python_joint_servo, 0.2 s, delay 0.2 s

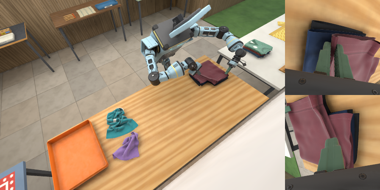R joints 111 31 -69 110 83 -70 77, 506 5 959, 20 59 -79, 8 -81 -58, 0. L joints 117 58 -92 79 123 -63 16, 604 312 857, 15 -59 -79, 4 -79 61, 9. Torso joints 344. Base. Camera 985 -817 1874, -52 24 -82, 52 85 -8
right.servo_j([1.933, 0.533, -1.202, 1.925, 1.442, -1.218, 1.336])
right.gripper.move(0.000)
left.servo_j([2.039, 1.009, -1.614, 1.375, 2.143, -1.108, 0.282])
left.gripper.move(0.009)
torso.move(0.344)
base.move(0.000, 0.000, 0.000)

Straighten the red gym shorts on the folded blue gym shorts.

left.servo_j([2.020, 1.033, -1.595, 1.355, 2.189, -1.128, 0.264])
left.gripper.move(0.007)
